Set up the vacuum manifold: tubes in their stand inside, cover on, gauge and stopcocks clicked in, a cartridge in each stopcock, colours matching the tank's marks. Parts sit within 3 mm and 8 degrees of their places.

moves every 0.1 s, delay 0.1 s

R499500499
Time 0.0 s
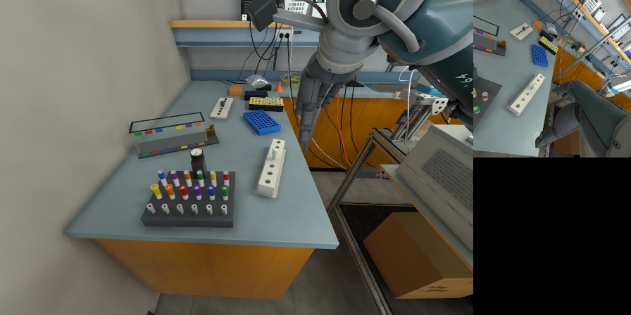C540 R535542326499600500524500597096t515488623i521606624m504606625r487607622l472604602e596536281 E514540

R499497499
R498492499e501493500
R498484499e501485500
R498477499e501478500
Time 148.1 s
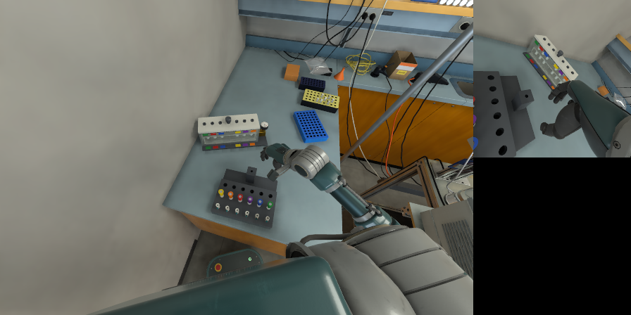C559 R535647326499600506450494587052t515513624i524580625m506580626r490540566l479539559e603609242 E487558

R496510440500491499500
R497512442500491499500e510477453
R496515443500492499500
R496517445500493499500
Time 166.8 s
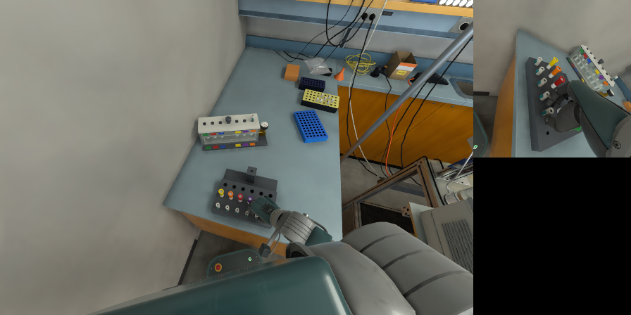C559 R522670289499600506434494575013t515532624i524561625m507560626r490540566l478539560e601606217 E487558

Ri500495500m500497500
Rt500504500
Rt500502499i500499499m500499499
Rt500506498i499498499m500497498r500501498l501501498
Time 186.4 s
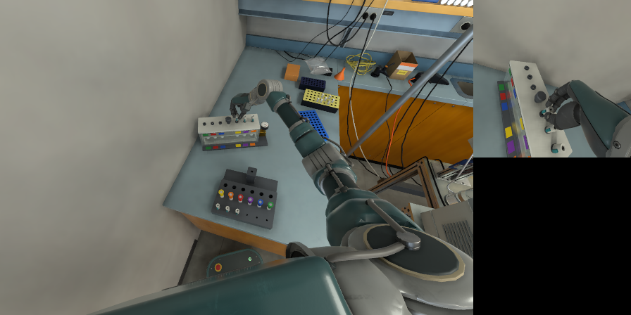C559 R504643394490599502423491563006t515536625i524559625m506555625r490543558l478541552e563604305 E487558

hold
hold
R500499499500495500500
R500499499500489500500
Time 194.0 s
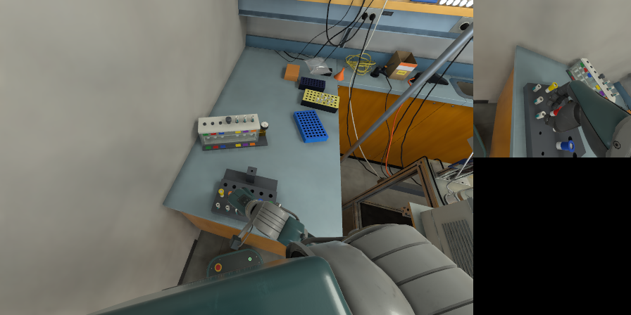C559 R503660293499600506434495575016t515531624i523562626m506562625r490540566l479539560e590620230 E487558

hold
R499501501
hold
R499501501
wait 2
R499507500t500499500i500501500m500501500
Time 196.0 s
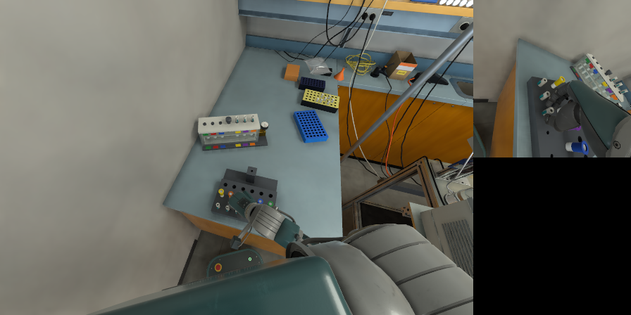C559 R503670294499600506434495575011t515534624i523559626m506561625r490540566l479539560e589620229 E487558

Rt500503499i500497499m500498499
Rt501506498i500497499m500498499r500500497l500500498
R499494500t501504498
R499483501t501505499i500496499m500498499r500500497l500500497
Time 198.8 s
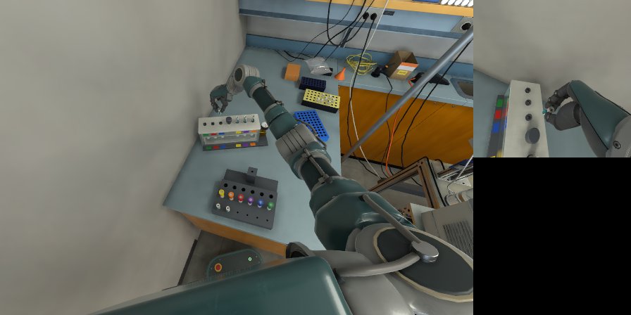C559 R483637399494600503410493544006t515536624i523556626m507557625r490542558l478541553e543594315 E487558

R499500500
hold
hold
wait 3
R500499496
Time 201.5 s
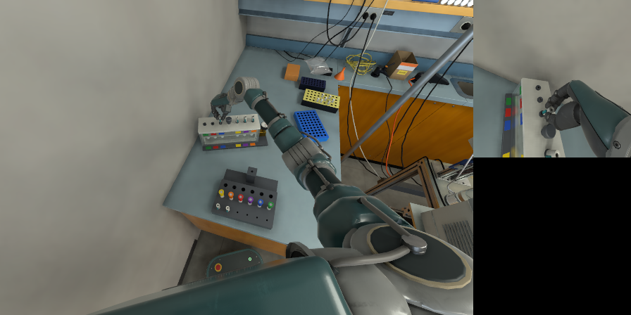C559 R484643392495600504412494547006t515536624i523556626m507557625r490542558l478541553e549603309 E487558

R499503499
hold
hold
hold
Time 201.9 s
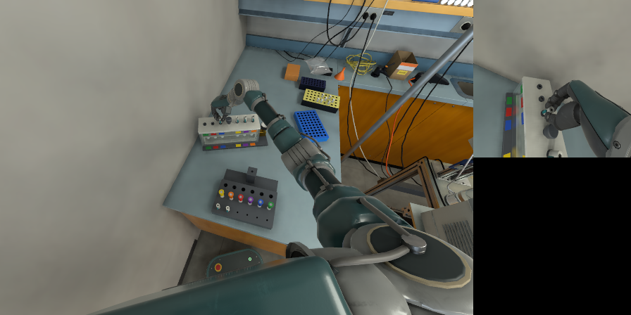C559 R484644392495600504412494547006t515536624i523556626m507557625r490542558l478541553e548603309 E487558

R500503498
R500507498
R499506498
hold
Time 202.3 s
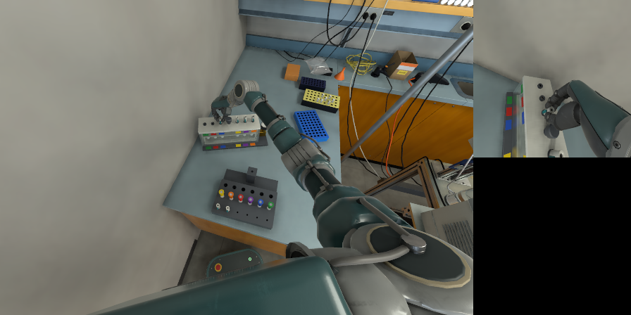C559 R484646392495600504412493547005t515536624i523556626m507557625r490542558l478541553e548603309 E487558

R500503498500500499500
hold
hold
R500499498
R500496498
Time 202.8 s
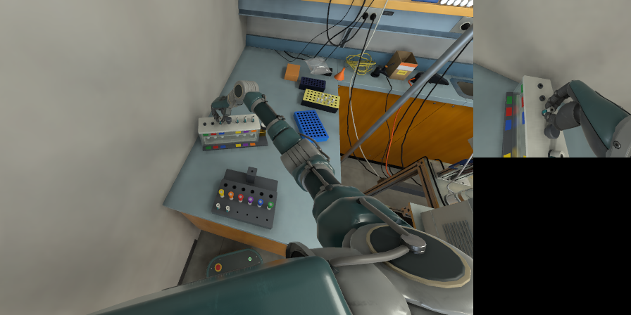C559 R484646392495600504412494547005t515536624i523556626m507557625r490542558l478541553e548603309 E487558

hold
hold
R499497498
hold
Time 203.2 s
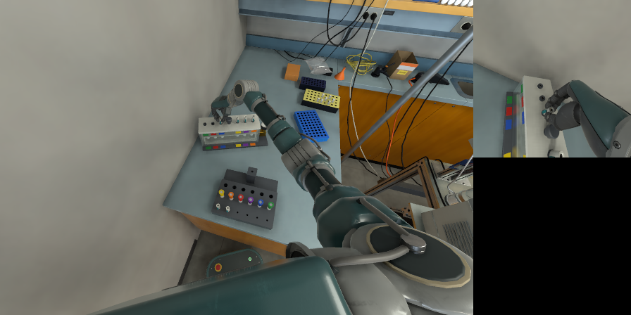C559 R484645391496600504412494547006t515536624i523556626m507558625r490542558l478541553e548603309 E487558

hold
R499499498
R499501498t501506498
hold
Rt501505498i500497498m500498499
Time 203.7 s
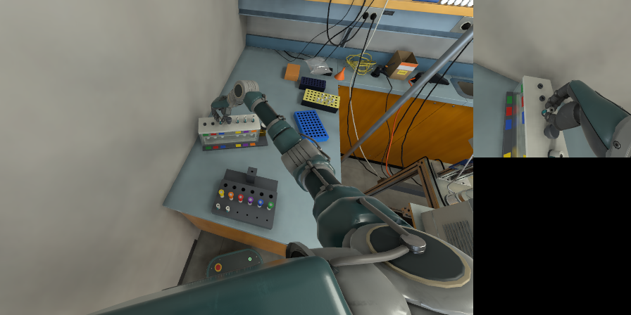C559 R484645392496600504412494547006t515536624i523556626m507557625r490542558l478541553e548603309 E487558

Rt501505499r500500501l500500501
Rt501506498i499496498
Rt501505499i499497499
Rt500502500i500499500m500499500r500500499l500500499
Rt500499500i500501500m500501500l500500499
Rt500499500i500501500
Rt500498500i500502500m500502500
Rt500497500i500503500m500503500
Rt500497500i500503500m500504500
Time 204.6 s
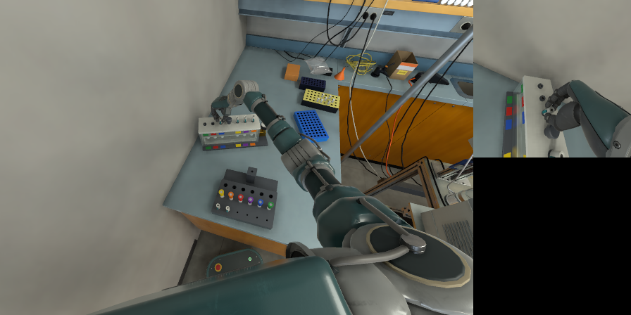C559 R484646392496600504412494547010t515534624i524558625m507559625r490542558l478541553e548603309 E487558

hold
Ri500503500r500500502l501499502
Rl501499504
R499498499r500499506
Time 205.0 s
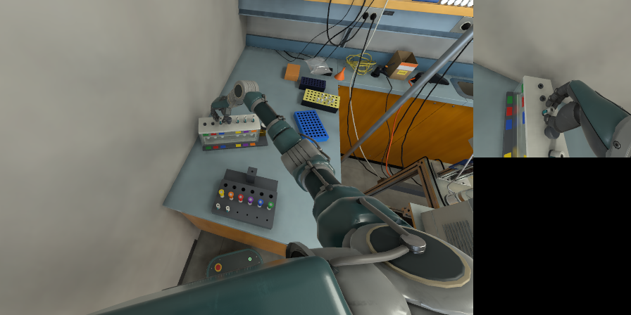C559 R484646392496600504412494547015t515531624i524561625m507563625r490542559l478540554e548603309 E487558

R499489497l500500503
R500480493500501500500r500499505l500500502
R502481476500502500500l500500502
R504490457500503500500
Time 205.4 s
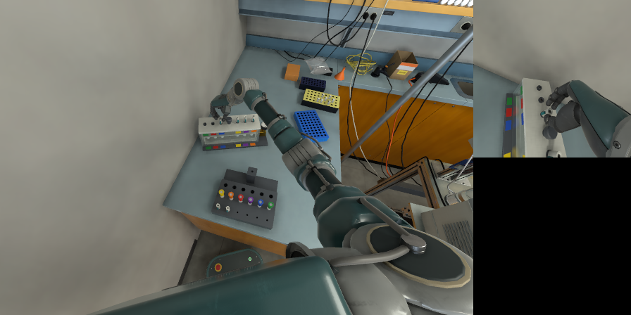C559 R484641390496600504413494548016t515531624i524562625m507563625r490540565l479540558e552604308 E487558

R505499445500504500500
R505504443500505500500l500499501
R505509443500506500500
R505510444500506500500
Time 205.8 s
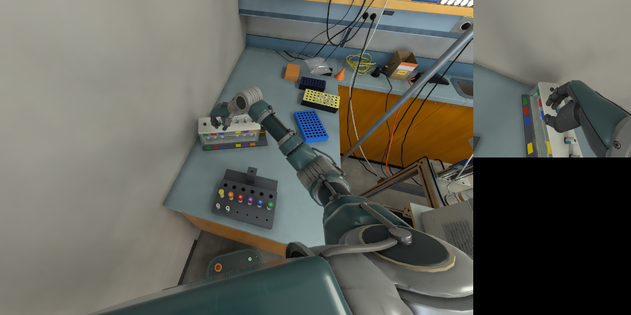C559 R486641369496600505416494554016t515531624i524562625m507563625r490540566l478539559e564614295 E487558

R505511444499506500500
R505511444499507499500
R504512445499507499500
R504512445500507499500
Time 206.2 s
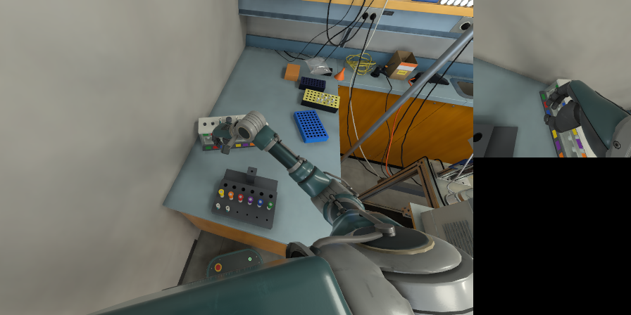C559 R489645350497600506421494560016t515531624i524562625m507563625r490540566l478539559e571619284 E487558

R505513445500507500500
R505514445500506500500e512512455
R504515445499506499500
R504515445499506499500
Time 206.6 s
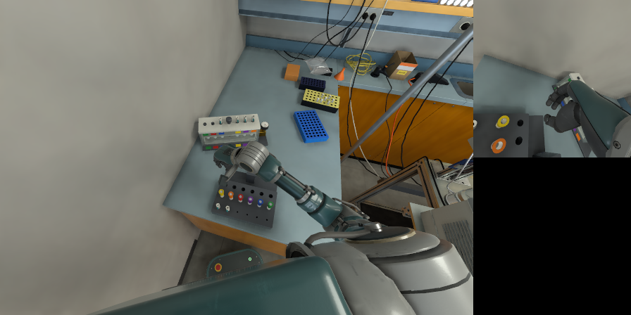C559 R491650328498600506427494568016t515531624i524562625m507563625r490540566l478539559e577625267 E487558

R504515446500506499500
R505515448500505499500
R504513456500503500500
R503510466500502500500
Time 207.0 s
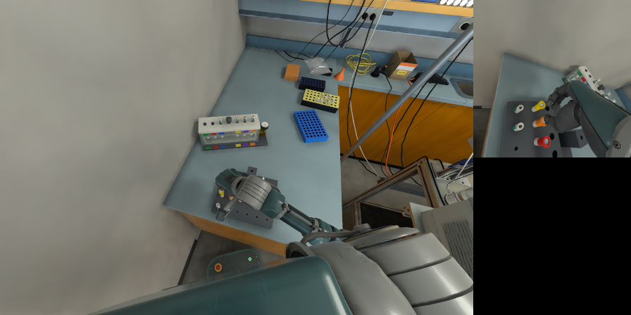C559 R493656306499600506433495574016t515531624i524562625m507563625r490540566l478539559e581627247 E487558

R501508478
R499505488
R499502495
R500501498
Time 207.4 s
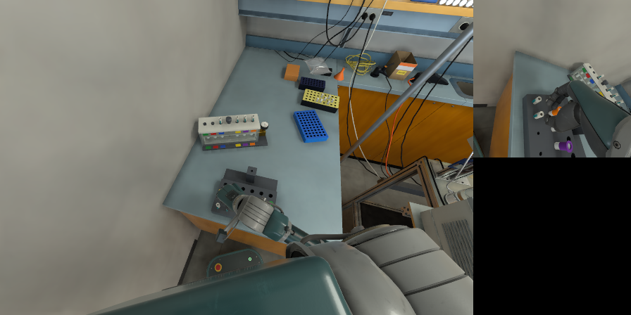C559 R494660296499600506434495575016t515531624i524562625m507563625r490540566l478539559e583626238 E487558

hold
hold
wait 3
R499500500
R498500501
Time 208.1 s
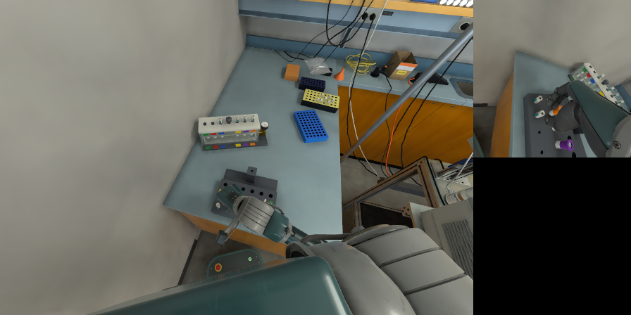C559 R494660296499600506434495575016t515531624i524562625m507563625r490540566l478539559e583626237 E487558

hold
hold
hold
R499508499t500497500i500503500m500502500
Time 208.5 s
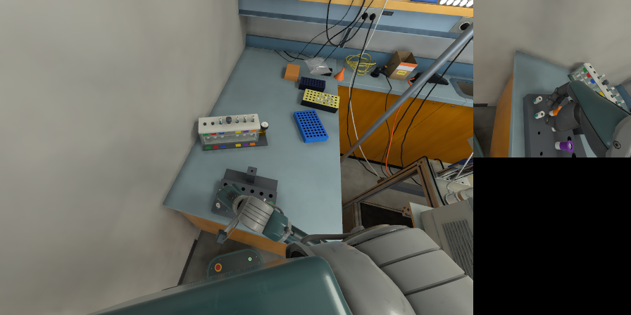C559 R494660296499600506434495575016t515531624i524562625m507563625r490540566l478539559e583626238 E487558

R498516499
R498521499m500502500
R498520499
R499515499
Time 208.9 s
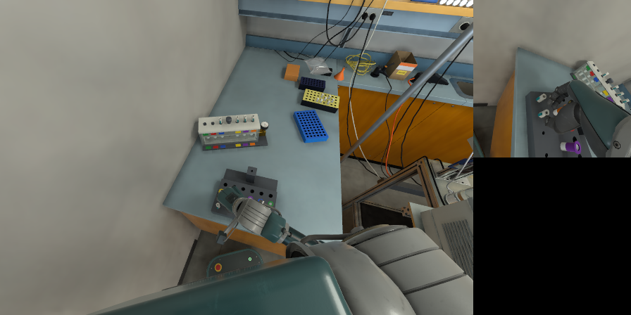C559 R494667296499600506434495575022t515528624i524565625m507565625r490540566l478539559e583626236 E487558

R499509499
hold
hold
hold
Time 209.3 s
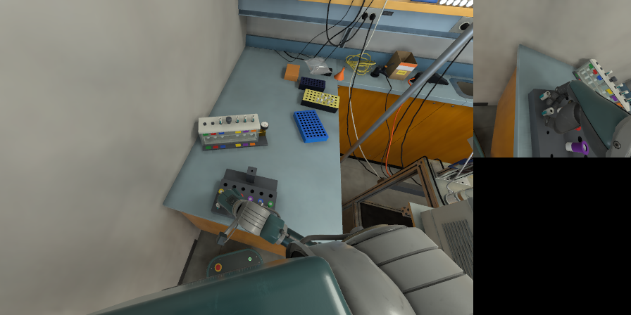C559 R494669296499600506434495575022t515528624i524565625m507565625r490540566l478539559e583626236 E487558

Rt500506500i500495500m500495500
hold
Ri500495500m500495500
Rt500505500i500495500m500495500
Rt501503499i499499499m500499499
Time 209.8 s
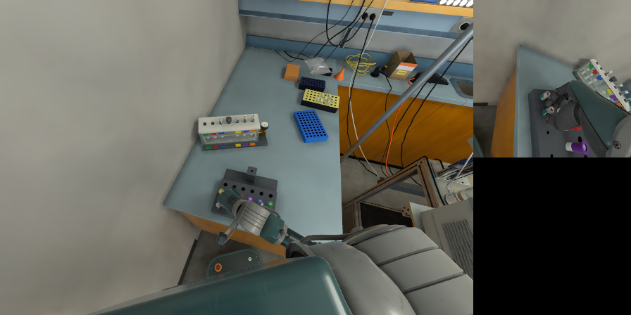C559 R494669296499600506434495575011t515534624i524560625m507560625r490540566l478539559e583626236 E487558

Rt501507498i499497499m499497499r500500498l501501498
R499495500t501504498i499499499m499499499r500500497
R499484500t500503499i500498500m500498500l501500497
R498472507500499500500m500498499r500500497l500500498
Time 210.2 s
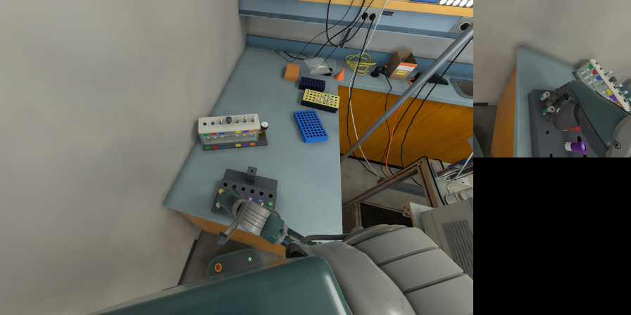C559 R494667296499600506434495575007t515536624i523559625m506559625r491540563l479540557e583626236 E487558

R496464519500497500500r500500497l500500498
R493464533500496500500t499504499i500498499l500501498
R491468542500495500500r499501498l500501498
R489474548500495500500
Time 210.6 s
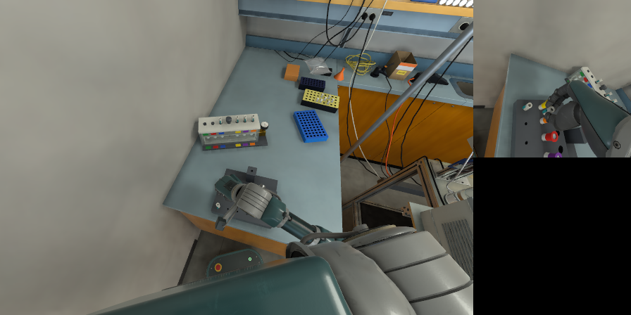C559 R492654306499600506431494572007t515536624i524558625m506558625r491540561l479540555e581627246 E487558

R489478551500494500500r500501498l500500499
R489481551500493501500t500504499l500500499
R489483552500493501500r500501499
R489485552500493501500
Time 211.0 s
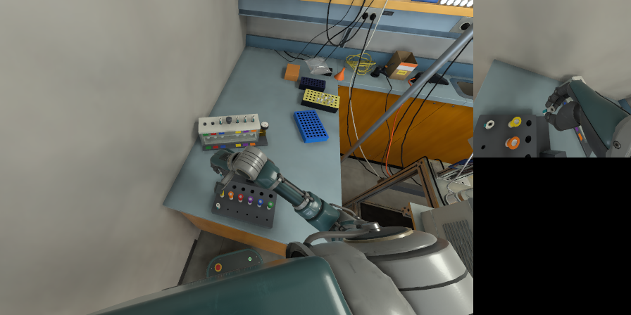C559 R488646326498600506425495566006t515536624i524558625m506558625r490541559l478541553e575626266 E487558

R489487552500493501500t500505499i499498500
R489489553500493500500r500500499
R489490553500493500500m500497499l500501499
R488491553500493501500i500497499
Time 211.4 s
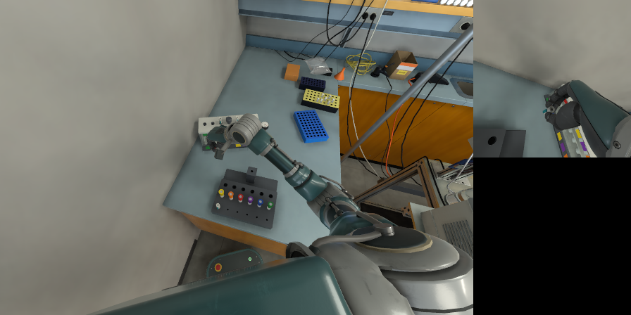C559 R484641348497600504419495558006t515537624i523558625m506558625r490542558l478541553e568621284 E487558

R489493553501494501500t500505498r500501499
R489494554501494501500t500506498
R489495554501494500500
R488496554501495500500
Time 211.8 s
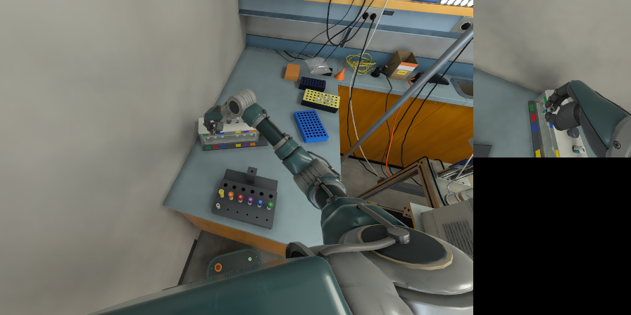C559 R479638371495600504414494550006t515537624i524557625m506558625r490543557l478542552e558613299 E487558

R488498553501495500500
R490499548501496500500
R492500539501497500500
R494501526
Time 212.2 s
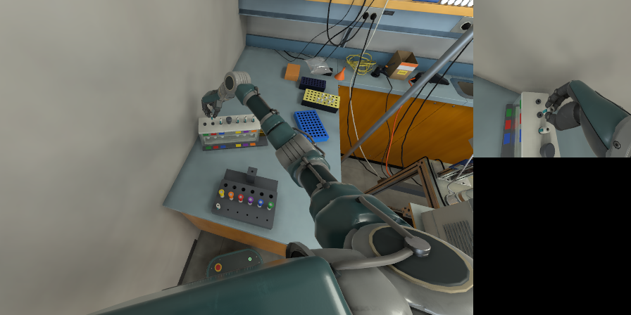C559 R475637392495600503410494544006t515537624i524557625m506558625r490543557l478542552e544601311 E487558

R496501515
R498500506
R499500502
hold
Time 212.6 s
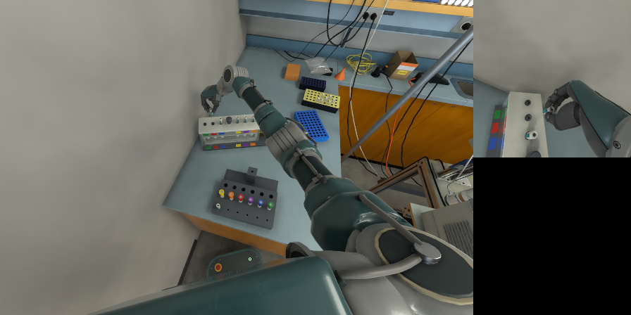C559 R474637398494600503410493543006t515537624i524557625m506558625r490543557l478542552e536593316 E487558

hold
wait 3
R500498497
R500498496
R500499497
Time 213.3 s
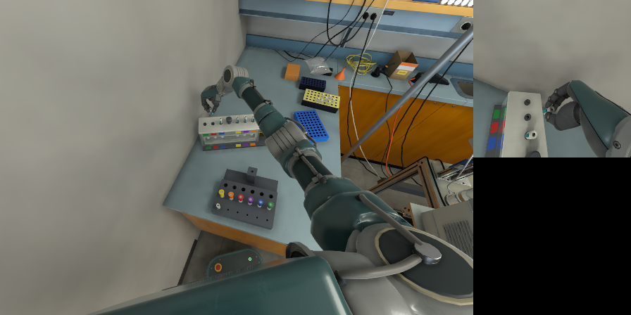C559 R474637398494600504410493543006t515537624i524557625m506558625r490543557l478542552e536593315 E487558

hold
hold
R500500491
R501501485
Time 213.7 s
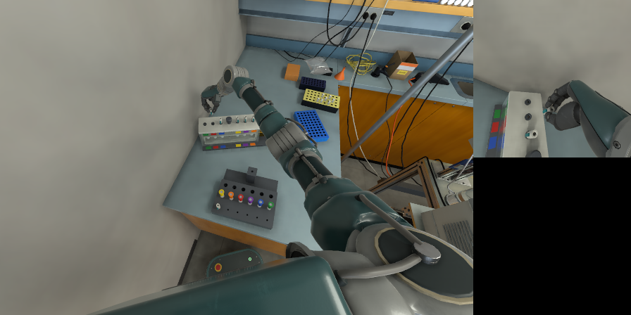C559 R474637398494600504410493543006t515537624i524557625m506558625r490543557l478542552e537594315 E487558

R502503482500499500500
R501504484500499501500
R500506487
R499507491
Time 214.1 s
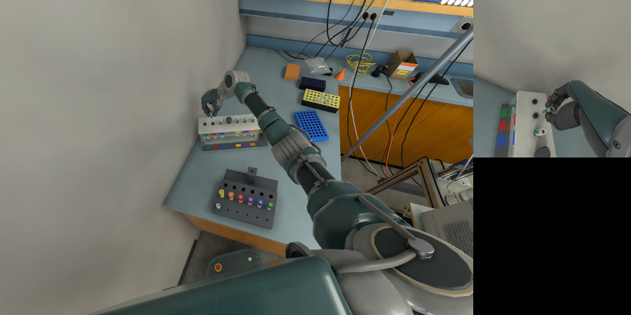C559 R475639393494600504410493543006t515537624i524557625m506558625r490543557l478542552e541599312 E487558

R499506495
R499506497
R499506498
R500507498
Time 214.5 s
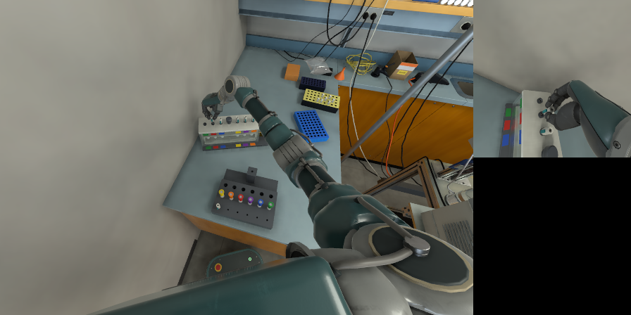C559 R475642391494600504410493543006t515537624i524557625m506558625r490543557l478542552e542601311 E487558

R500506498
R499504498
R499502498
Rt499505499i499497499
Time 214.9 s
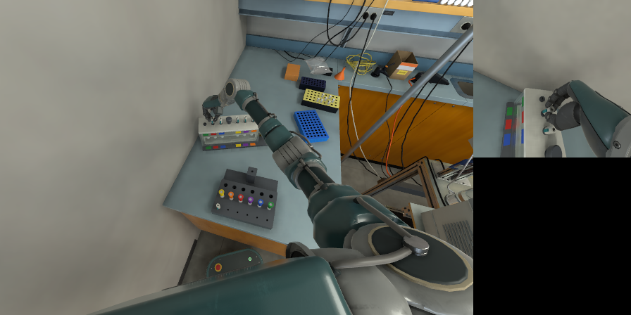C559 R475644391494600504410493543006t515537624i524557625m506558625r490543557l478542552e542602310 E487558

hold
R499499499
hold
Rt500507497i499497499
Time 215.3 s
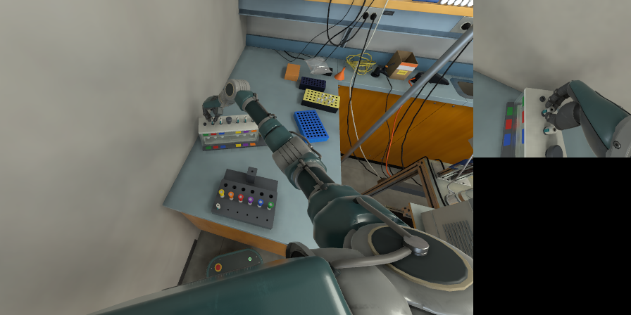C559 R475645391494600504410493543006t514537624i523557625m506558625r490543557l478542552e542602310 E487558

R499503498t500509497i499496499m500496499l501500499
R499507498r499500499
Rl500500499
hold
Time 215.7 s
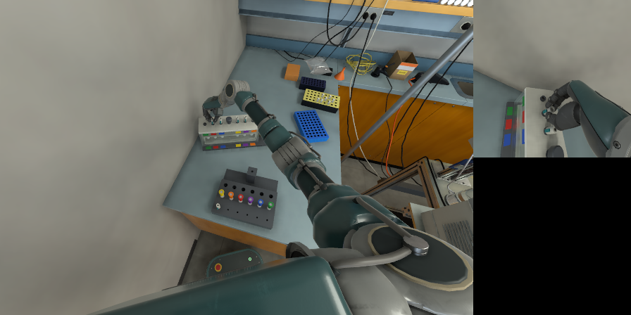C559 R475646391494600504410492543005t514537624i523556625m506558625r490543557l479542552e541602310 E487558

R499503499
hold
hold
R499499498
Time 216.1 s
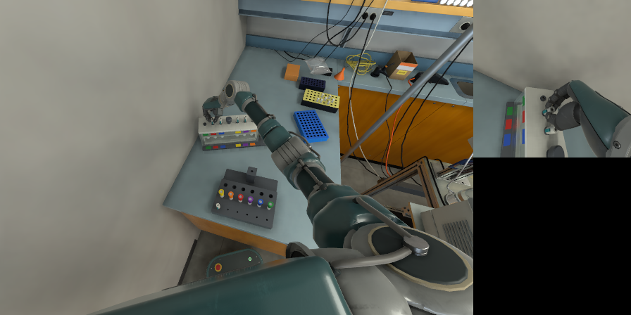C559 R475646391493600504410492543005t513537624i523556625m506557625r489542556l478542551e541602311 E487558

R499496498
hold
hold
hold
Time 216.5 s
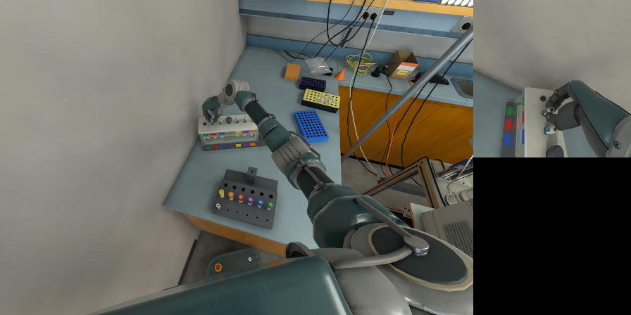C559 R475645390494600504410493543005t513537624i523556625m506558625r489542556l478542551e542602310 E487558

hold
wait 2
R499500499
R499501499
R499501498t502508497r500501499
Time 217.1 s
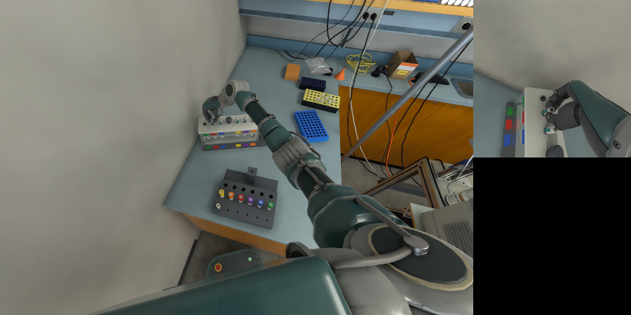C559 R475645391494600504410493543005t513537624i523557625m506558625r489542556l478542551e542602310 E487558

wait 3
R500500498t501504499i500498499m500498499
Rt500500501i500500501m500500501
Rt500499500i500501500m500501500
Rt500498500i500502500m500502500
Rt500498499i500502499m500502499
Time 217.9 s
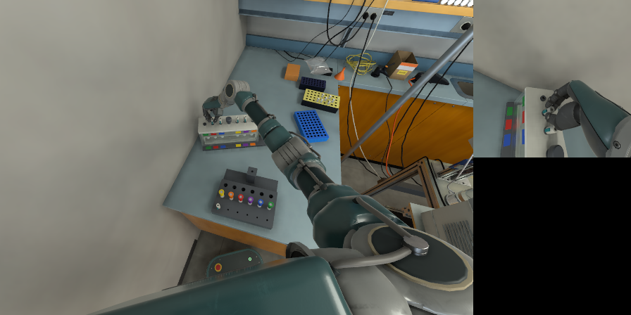C559 R475646391494600504410493543008t514536624i524558625m506559626r490543556l478542551e542602310 E487558

Rt500497500i500503500m500503500
Rm500503500
hold
R499493497t501499500i500501500r500498504l501499503
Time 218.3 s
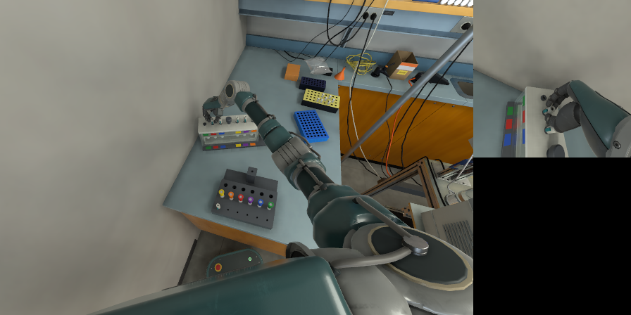C559 R475646391494600504410493543013t514533624i524561625m506562625r490543556l478542551e542602310 E487558

R499482495t501499500i500501500r500499503l500499503
R501479483500502500500t501499500i500501500r500498507l501498506
R503486462500504500500i500501500
R506497445500505500500t500499500r500500504l500500503
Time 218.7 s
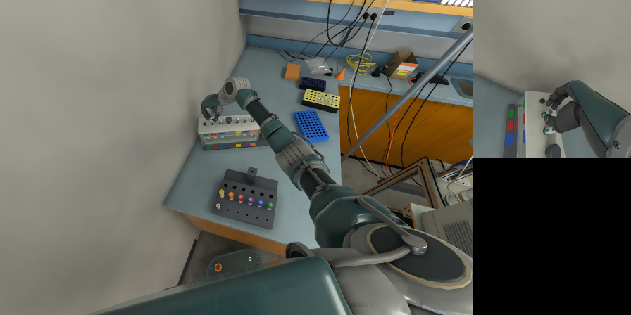C559 R475640386494600504411493544015t515532624i524562625m506563625r490541561l478540556e545603309 E487558

R506504439500506500500r500500502l500500502
R505508439500507499500r500500502
R504511439499508499500
R504512441499509499500l501500501
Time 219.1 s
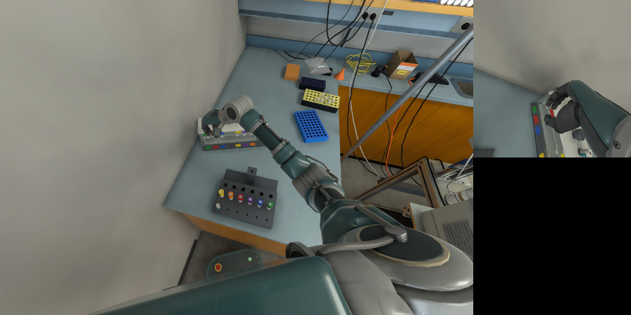C559 R478642360495600505416493554016t514531624i524562625m506563625r490541565l478539559e560617293 E487558

R505513441499509499500r500499501
R505514441500509499500
R505514441500509499500
R505515441500508499500
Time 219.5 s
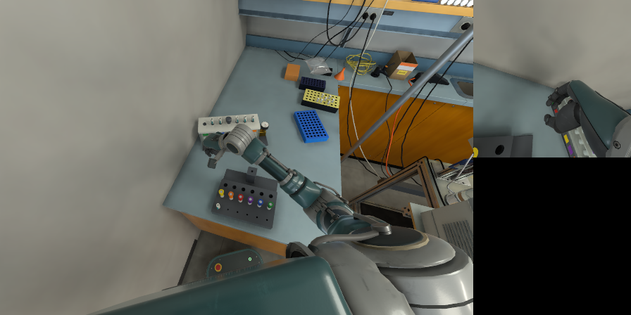C559 R480648336497600506424494564016t514531624i524562625m506563625r490540566l479539559e567626276 E487558

R505515441500508499500
R504516442500508499500
R504517442499507499500
R504516447499506499500
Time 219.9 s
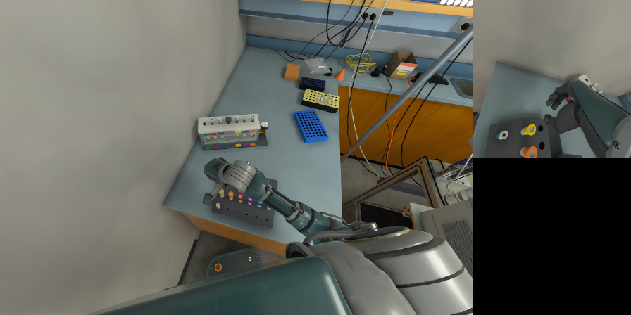C559 R482654316498600507430494572016t514531624i524562625m506563625r490540566l479539559e570630262 E487558

R504514455500504499500
R502511468500502500500
R501507480500501500500
R500504490
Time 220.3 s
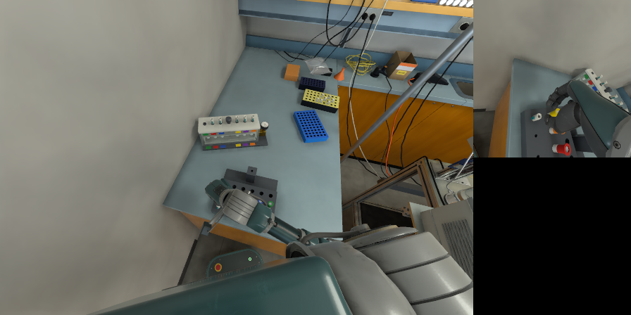C559 R484659300499600506434494575016t514531624i524562625m506563625r490540566l479539559e573631245 E487558

hold
hold
R499500499
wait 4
R499500501
hold
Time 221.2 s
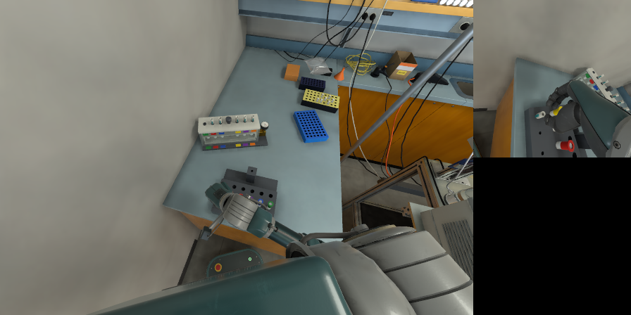C559 R484660298499600506434495575016t514531624i524562625m506563625r490540566l479539559e574631243 E487558

hold
hold
R499508499t501497500i500503500m500502500
R499516500
